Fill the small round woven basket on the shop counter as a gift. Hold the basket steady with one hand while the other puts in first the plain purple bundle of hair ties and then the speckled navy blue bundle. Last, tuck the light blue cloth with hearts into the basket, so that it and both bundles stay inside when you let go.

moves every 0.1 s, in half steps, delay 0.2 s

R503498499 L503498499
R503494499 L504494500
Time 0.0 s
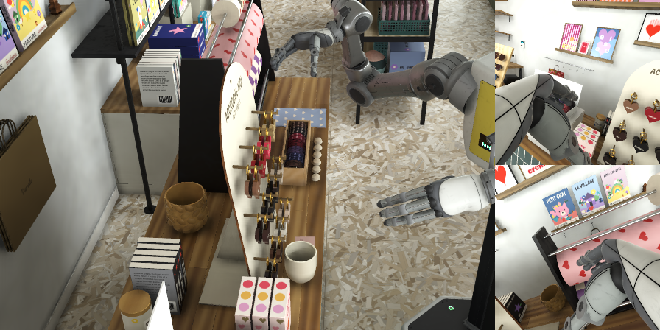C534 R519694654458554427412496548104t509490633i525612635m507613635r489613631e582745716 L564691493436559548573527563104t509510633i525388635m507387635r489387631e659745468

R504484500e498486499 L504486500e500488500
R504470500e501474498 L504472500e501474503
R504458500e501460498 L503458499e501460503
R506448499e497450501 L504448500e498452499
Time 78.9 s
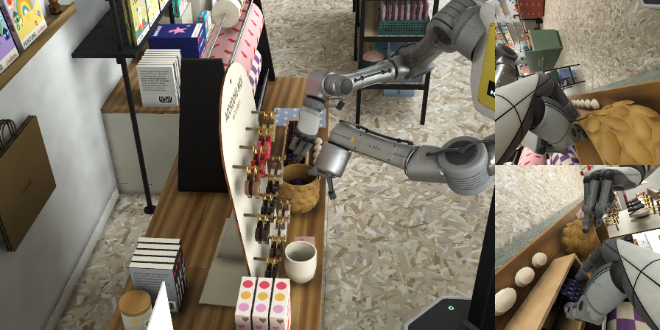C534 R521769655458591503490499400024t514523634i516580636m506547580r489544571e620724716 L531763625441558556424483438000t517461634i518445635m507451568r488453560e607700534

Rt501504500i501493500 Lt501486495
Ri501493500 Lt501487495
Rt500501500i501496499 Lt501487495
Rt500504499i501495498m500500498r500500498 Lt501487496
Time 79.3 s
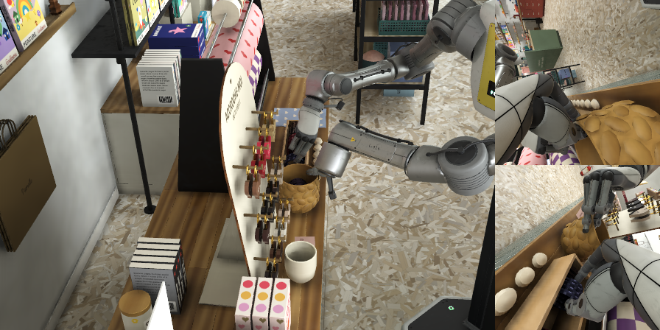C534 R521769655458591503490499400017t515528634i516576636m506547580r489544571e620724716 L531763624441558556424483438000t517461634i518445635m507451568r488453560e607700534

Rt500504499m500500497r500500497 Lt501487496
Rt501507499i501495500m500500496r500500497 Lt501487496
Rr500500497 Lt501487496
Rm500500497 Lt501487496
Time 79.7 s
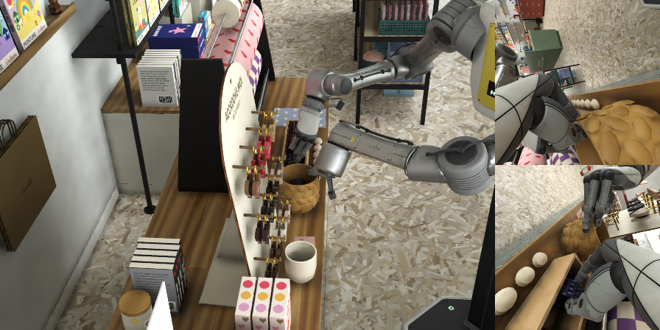C534 R521769655458591503490499400016t515528634i516573635m506547578r489544569e620724716 L531763625441558556424483438000t517461634i518445635m507451568r488453560e607700534

Lt501487496
Lt501487495
Lt501487495
Rt500504499i500495499r500501499 Lt501487496
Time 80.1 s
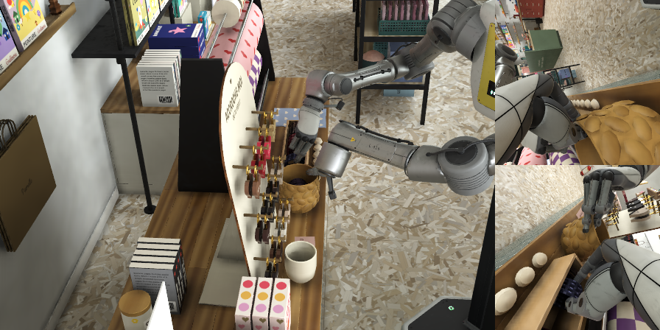C534 R521769655458591503490499400014t515529634i516573636m507547574r489544566e620724716 L531763624441558556424483438000t517461634i518445635m507451568r488453560e607700534

R503498499 Lt501487496
R503486502 Lt501487496
R503470502 Lt501487496
R504446500 Lt501487496
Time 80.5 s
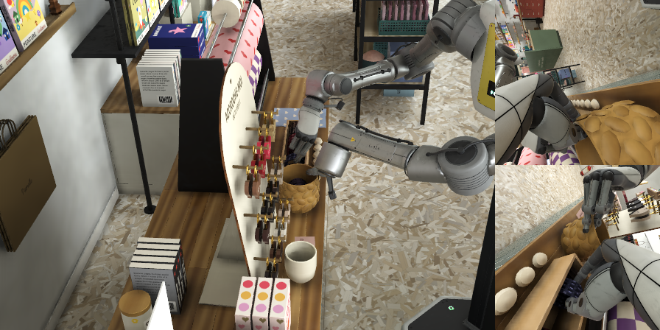C534 R521769655458591503490499400014t515530634i516572636m507547574r489545566e620724716 L531763625441558556424483438000t517461634i518445635m507451568r488453560e607700534

R504430498 Lt501487496
R501424498e479476518 Lt501487496
R503434499e480480513 Lt501487495
R503458499 Lt501487495
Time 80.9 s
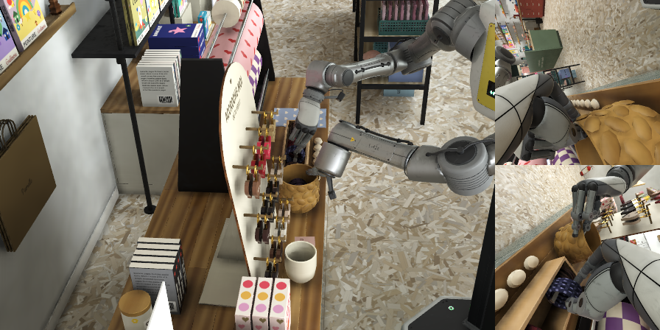C534 R521760655458591504490500400013t515530634i516572636m507547574r489545566e618720719 L531763625441558556424483438000t517461634i518445635m507451568r488453560e607700533

Lt501487496
R503496499 Lt501487496
Lt501487496
R502494497 Lt501487496
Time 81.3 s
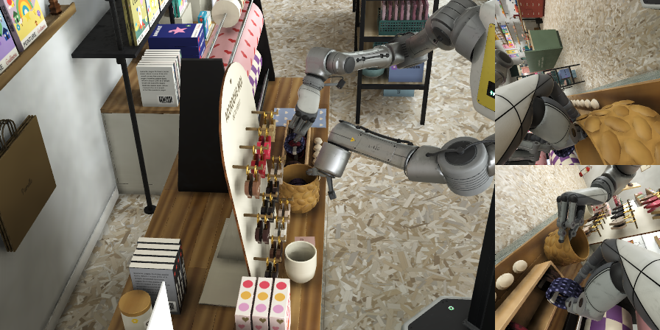C534 R521751655458591504490500400013t515530634i516572636m507547574r489545566e616717721 L531763625441558556424483438000t517461634i518445635m507451568r488453560e607700533

R498482485498498496500 Lt501487496
R493468467495494490500 Lt501487496
R488454445491492485500 Lt501487496
R485446427488490478500 Lt501487496
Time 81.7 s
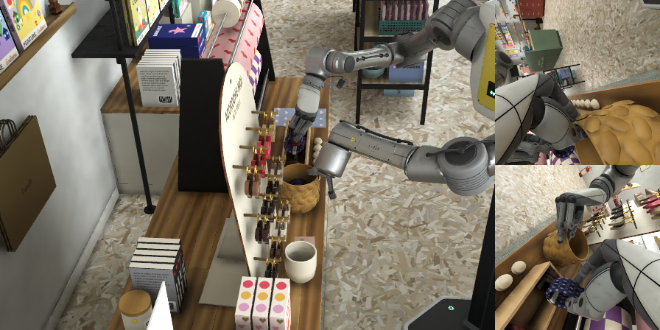C534 R521750654459591503491499400013t515530634i516572636m507547574r489545566e615717721 L531763625441558556424483438000t517461634i518445635m507451568r488453560e607700533

R485448415484486473500 Lt501487495
R487458409483484470500 Lt501487495
R492478408482484469500 Lt501487496
R496496412482484469500 Lt501487496
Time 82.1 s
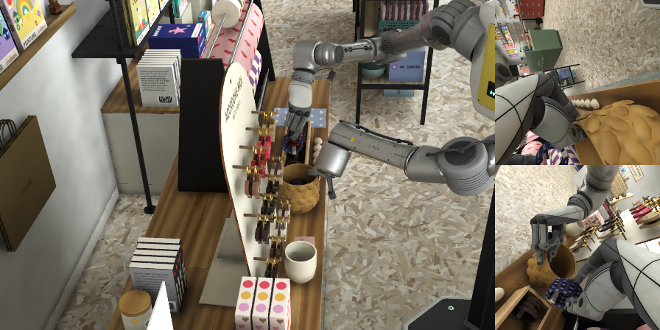C534 R518740640473596493497492400013t515530634i516572636m507547574r489545566e597712720 L531763625441558556424483438000t517461634i518445635m507451568r488453560e607700533

R499514423481486474500e443530445 Lt501487496
R499530438482488479500e464538449 Lt501487496
R501544461483492487500 Lt501487496
R505550482487496494500 Lt501487496
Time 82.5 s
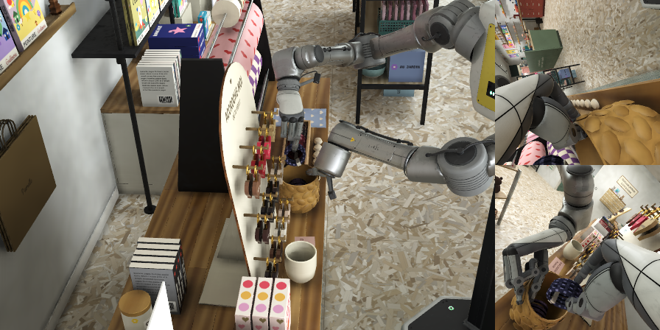C534 R517740620497598478506479402013t515530634i516572636m507547574r489545566e579715708 L530763624441558556424483438000t517461634i518445635m507451568r488453560e607700533

R509552494489500498500 Lt501487496
R509550496493500500500 Lt501487496
R508546495494500501500 Lt501487496
R506542494 Lt501487495
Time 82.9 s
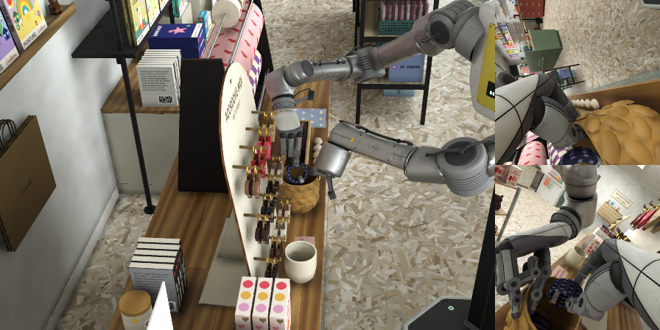C534 R518751616503595470507470405013t515530634i516572636m507547574r489545566e582722704 L531763625441558556424483438000t517461634i518445635m507451568r488453560e607700533

R506538494 Lt501487495
R504530493 Lt501487496
R504526493500500500500 Lt501487496
R505522496 Lt501487496
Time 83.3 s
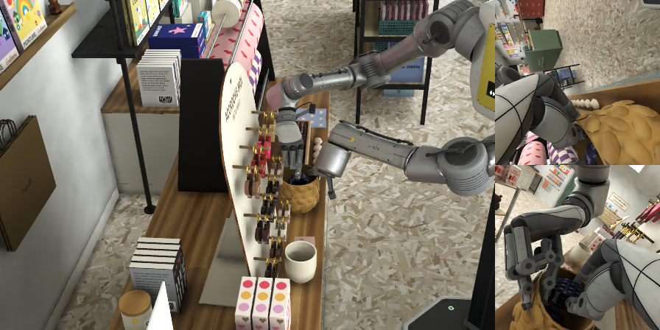C534 R518760615502595468507468406013t515530634i516572636m507547574r489545566e584726702 L530763624441558556424483438000t517461634i518445635m507451568r488453560e607700533

R504512498 Lt501487496
Lt501487496
Lt501487496
Lt501487496
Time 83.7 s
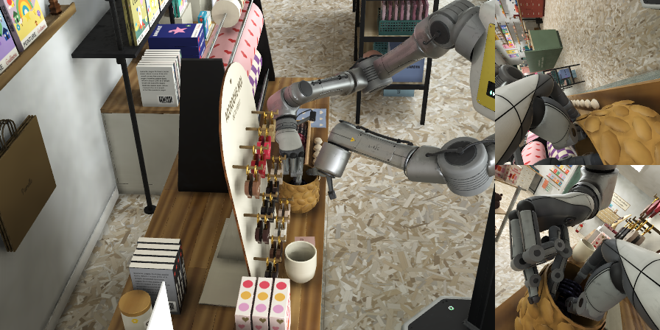C534 R518764614503595468507468406013t515530634i516572636m507547574r489545566e585727701 L531763625441558556424483438000t517461634i518445635m507451568r488453560e607700533

Rt500503499i500497499 Lt501487496
Rt500501500i500499500 Lt501487496
Rt500499500i500501500 Lt501487495
Lt501487495
Rt500499500i500501500 Lt501487496
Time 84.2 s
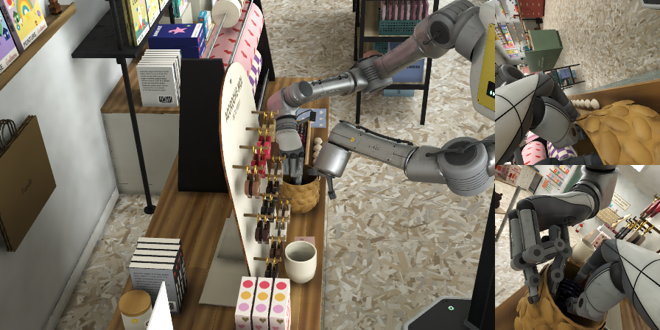C534 R518764614503595468507468406014t515529634i516572636m507547574r489545566e585727701 L531763625441558556424483438000t517461634i518445635m507451568r488453560e607700533

Rt500499500i500501500 Lt500487496
Rt500497500i500503500 Lt500487496
Rt499495500i500505500m500500502r500499502 Lt500487496
Rt499494500i500503500r500499504 Lt500487496
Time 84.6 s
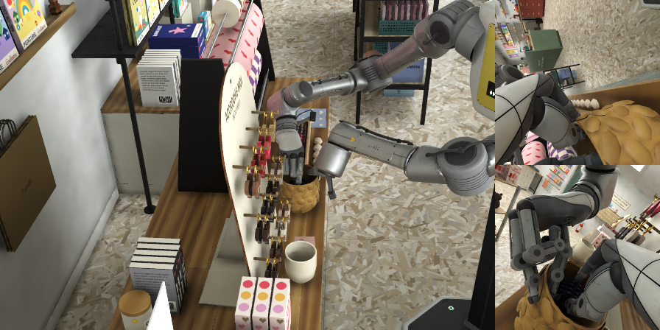C534 R518764614503595468507468406017t515527634i516574636m507547574r489545566e585727701 L531763625441558556424483438000t517461634i518445635m507451568r488453560e607700533

Rm500501504r500499504 Lt500486496
R504494500t499496500m500500502r500500503 Lt500486495
R502480504m500500502r500500502 Lt500487495
R501462506t500500501m500500502 Lt500487495
